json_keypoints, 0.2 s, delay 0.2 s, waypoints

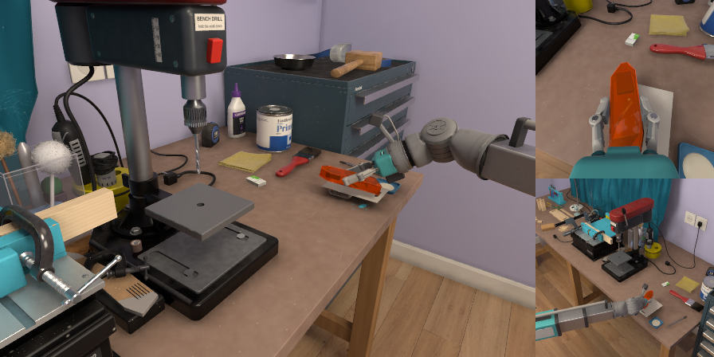R 777 385 820, 37 77 -51, 90 -44 -1, 38. Camera 96 685 1138, 90 -16 -41, -17 -99 2
{"arm": {"points": [732.6, 291.7, 881.9, 750.8, 397.2, 820.5, 802.6, 372.2, 819.8]}}

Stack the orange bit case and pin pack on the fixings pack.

{"arm": {"points": [729.9, 285.9, 879.8, 778.4, 378.3, 816.0, 814.3, 346.8, 815.5]}}
